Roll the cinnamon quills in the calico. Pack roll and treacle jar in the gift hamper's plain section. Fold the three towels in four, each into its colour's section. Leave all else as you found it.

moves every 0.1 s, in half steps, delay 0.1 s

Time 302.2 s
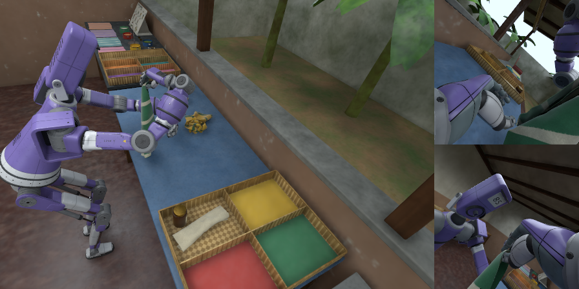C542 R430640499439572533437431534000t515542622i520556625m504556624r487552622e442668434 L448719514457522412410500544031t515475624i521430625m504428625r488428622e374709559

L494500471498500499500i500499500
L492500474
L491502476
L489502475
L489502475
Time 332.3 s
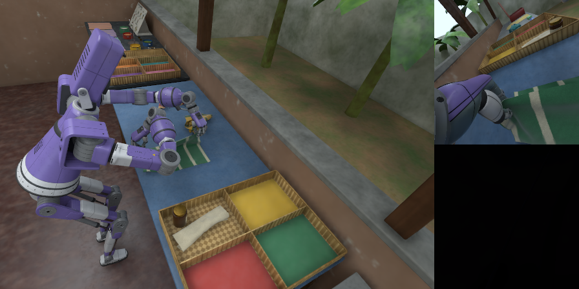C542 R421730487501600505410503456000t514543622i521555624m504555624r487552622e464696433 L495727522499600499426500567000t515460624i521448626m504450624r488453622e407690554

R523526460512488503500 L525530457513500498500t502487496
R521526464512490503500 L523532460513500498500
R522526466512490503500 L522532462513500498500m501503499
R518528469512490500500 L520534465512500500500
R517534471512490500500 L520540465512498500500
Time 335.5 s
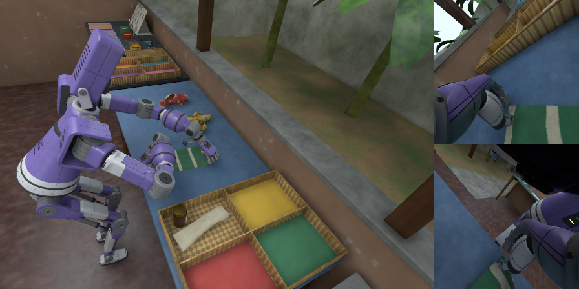C542 R426751460488599506425495435024t515527624i521566625m504566625r487567621e461701406 L515751495516598515417505555024t515473624i521433625m504433625r488433622e420693529

R491500476495498501500t500498500i500502500m500502500r500502500 L513500489497496494500t500502500i500498500m500498500r500498500
R493500480493500500500m500502500e501494494 L510500492496496495500
R496498484493500500500t500497500i500503500m500502500r500502500e505488496 L506498494497496498500t500503500i500498500m500498500r500498500
R500490488493502500500m500502500r500502500e505488499 L501490498497496498500i500498500
R504480493493504500500t500497500m500502500r500503500e506488501 L496480500495494497500t500503500i500498500m500498500r500498500
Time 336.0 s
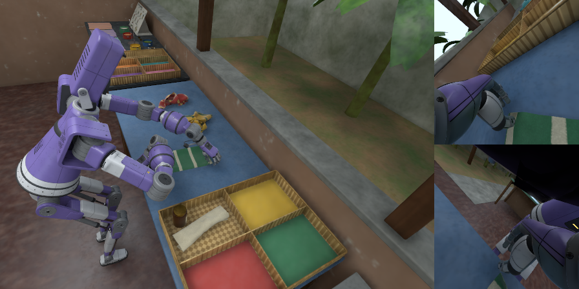C542 R424750454487599500425490434030t515524624i521570625m504569625r487570621e461700403 L518751493519597513415510552030t515476624i521431625m504430625r488430622e420694526

R506466497491508499500i500502500m500502500e507484500 L490466501494494499500i500498500m500498500r500498500
R510454499491512499500t500498500i500502500m500503500r500502500e512468500 L486454501493492500500t500503500i500498500m500497500r500497500
R511452497492516498500t500497500i499503500m500503500r500502500e512464495 L481450501493492500500i500497500m500497500r500497500
R513454498492518498500r500502500 L478452501493490500500t500503500e491480539
R514458499494520499500i500502500r500502500 L477456503493490500500i500498500m500498500r500498500
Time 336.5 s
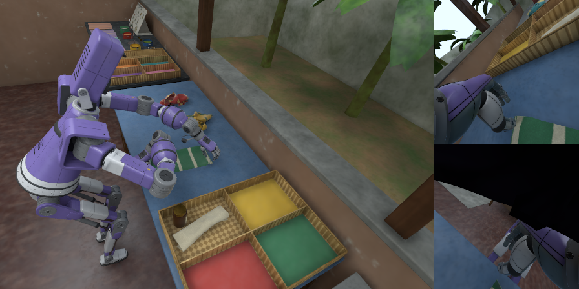C542 R426740453488599494419487444037t514521624i521573625m504573625r487573621e463694403 L514740493519598508412514545037t515479624i521427625m504427625r487426622e419691535

R516464500496522500500m500501500 L475462506495492501500t500503500i500498500m500498500r500498500
R517472498497524501500 L471468513495492501500i500498500
R519474499500528500500 L469470517495490501500t501502500i500498500m500498500r500498500
R523476500500530500500 L465474521495490501500
R527476502500534500500 L462474526496490500500t500502500i500498500m500498500r500498500
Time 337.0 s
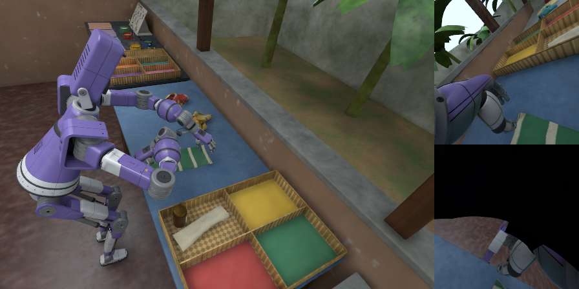C542 R431731453487599495407486467039t514520624i521574625m504575625r487575622e463687395 L505730496518598504408516536043t515482624i521424625m504424625r487423622e413688547

R527478502499534502500 L458478531496488500500
R529480503499536502500 L456478535496488502500t500502500i500498500m500498500r500498500
R529482503500536500500 L455478537496490502500e468490546
R531482502500536500500 L455478537496490500500t500502500i500498500e467490545
R531482502502536501500 L455482537495490501500i500499500r500499500
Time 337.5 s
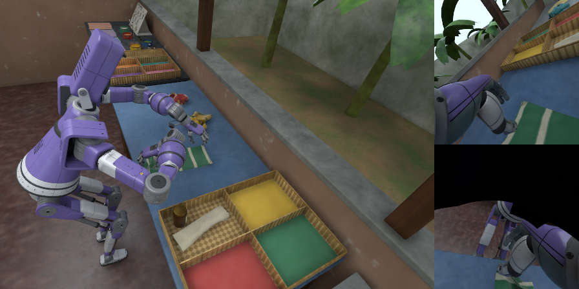C542 R438726453485599499401485495039t514520624i521574625m504575625r487575622e461684388 L495724505518598503405517526048t515484624i521422625m504422625r487421622e406687557

R531482502502538501500e485480466 L454482538496490502500i500499500m500499500r500498500
R530484504502538501500 L453482540497490501500t500501500i500499500
R530486504500536500500 L455482541497492501500t500502500i500498500m500498500r500498500
R530488504500536500500 L455484541496492502500
R527488505502536501500 L456486539496490502500t500502500i500498500m500498500r500498500
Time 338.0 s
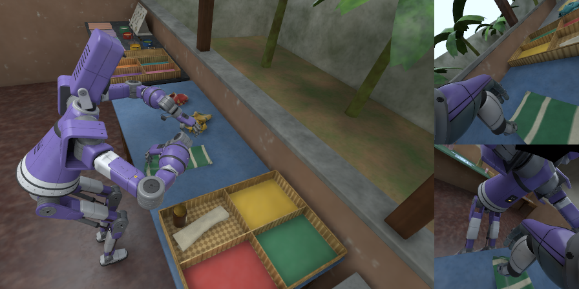C542 R446721454485599504405484528039t514520624i521574625m504575625r487575622e457681380 L483719515518598501403518518051t515487624i521420625m504420625r487419622e396686568

R527488505502536501500 L456488539497490501500r500499500
R526488503500532500500 L460488537497492501500t500502500i500498500m500498500r500498500
R526490503500530500500 L464488534497494501500r500499500
R523490504502526501500 L467488532497494501500t500502500i500498500m501498500r500498500e465486521
R518494501502522501500 L473490526497494501500
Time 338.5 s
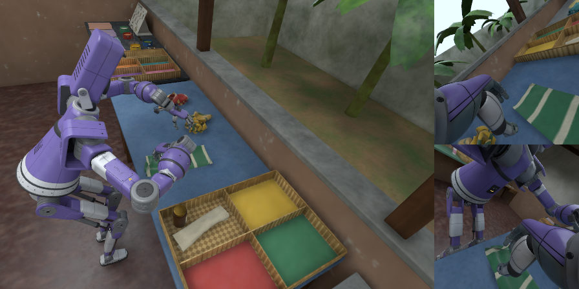C542 R454718456486599510420483557039t514520624i521574625m504575625r487575622e453678374 L471716525518598499402518509057t515489624i521417625m504417625r487417622e382685577

R513494501500518500500 L479492520t500502500m500498500r500498500
R511496502500512500500 L485496514499498502500i500499500
R506498501500508500500 L489498510
R502500501 L495500504500498500500
hold
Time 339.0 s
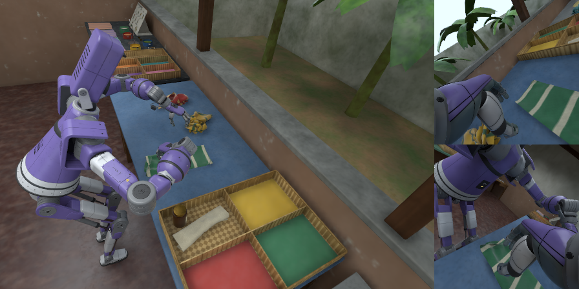C542 R456717456487598511426483565039t514520624i521574625m504575625r487575622e452678372 L468715529517598499402517507060t515491624i521416625m504416625r487415622e378684579

hold
hold
R498504508500502500500t501502500i500499500r500498500 L504504498502504501500t500499500i500501500m500501500r500501500
R493508519498506499500t501507499i500496499m500498499r500497500 L509510493501508503500m501500500r500502500
R489516535498508499500t500501500i500499500m500499500 L516520489501514503500t501494500i500503500m500501500
R486524547497512498500t500504500i500498500m500499500r500497500e516504521 L522526483500520504500t500498500i500502500m500502500r500502500
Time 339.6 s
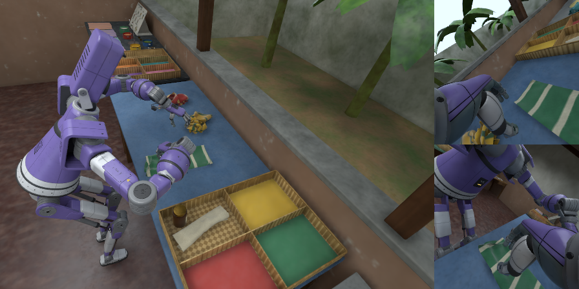C542 R455718459488599511428484567034t515523624i521572625m504574625r487573621e452678373 L469716528516599499402516510059t515490624i521417625m504416625r487416622e378684578

R481530561497514498500t500500501m500499501 L528534479501526505500t500496500i500502500
R477532567496516495500t500503500i500495500m500496500r500496500 L533538475503530506500t500501500m500502500r500502500
R475538571496518495500t500502500m500495500 L534544474503532506500t500501500r500501500
R475540571498518496500t500503500i500495500m500495500r500496500 L535544472501532505500t500499500i500501500m500502500r500502500
R475540566498514496500t500501500i499500500m500501500r500498500 L535544472500530507500t500496500i500502500m500501500r500501500
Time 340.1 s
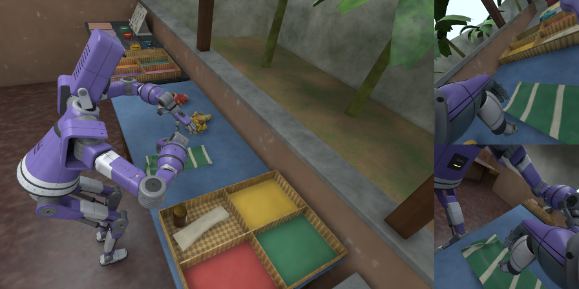C542 R450727476492599508438489577028t515525624i521568625m504569625r487568621e458682382 L477726522510599497407510535054t515488624i521419625m504418625r487418622e386686574

R477540563498514496500t500506499i500497500m500499500r500497500e520518549 L535546472501528505500t500498500m500502500r500502500
R481538552499510497500t500501500i500498500m500498500e515514541 L529542475502524504500t500497500i500502500r500501500
R484534539501506498500t500502500i500499500m500499500 L522540478502520504500t500501500i500501500
R487534527501504498500t500506499i500496499m500497500 L519536479502514504500
R489532519t500499500i499500500m500499500 L518538481502512501500
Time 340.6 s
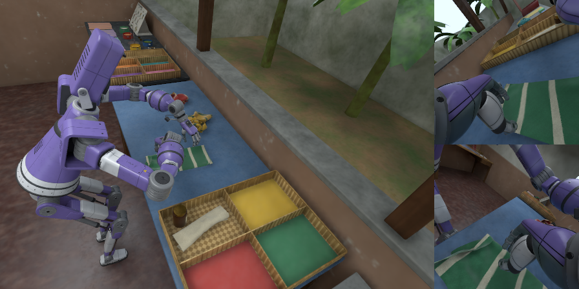C542 R445738490495600507445491583021t515530624i521565625m504568625r487565621e463688395 L485738514504600497417504556049t515485624i521421625m504420625r487420622e398691564

R490532513t500504499i500497499m500498499 L517538482502510501500
R489534510t500497501i500501501m500498500 L516540484502510501500
R490534508t500502500i500499500m500499500 L516538484502510501500
R488532509t500506499i500498500m500498500 L514538485502508501500e519510476
R489528507t500499500i501500500m500499500 L513534486502506501500
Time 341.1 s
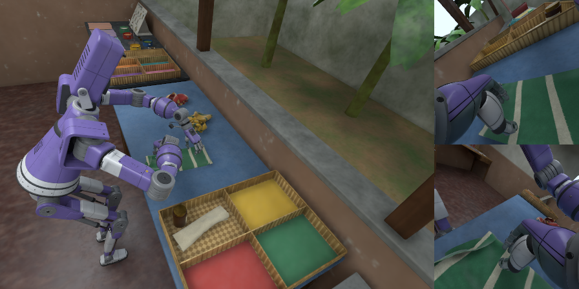C542 R442746493495600508445491583018t515531624i521564625m504565625r487565621e463692397 L489748510502600498423503563050t515486624i521421625m504420625r487420622e402695558

R491526504i500501500 L511528490502506501500
R494518503 L507520492
R496510502 L503512495500502500500
R496506500 L501506498
R492502498
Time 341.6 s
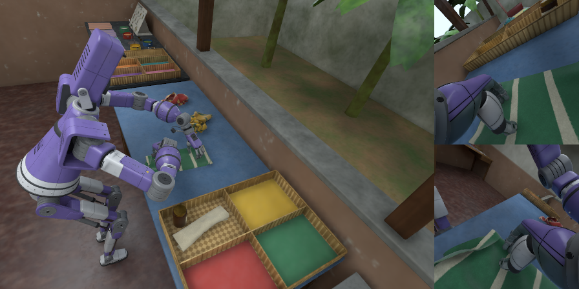C542 R440751494495600508445491583019t515530624i521564625m504564625r487565621e462695399 L490754508501600499425502566050t515486624i521421625m504420625r487420622e405697554

R487500495
R482500492
R475500488
R471500486e499494490
R471500486
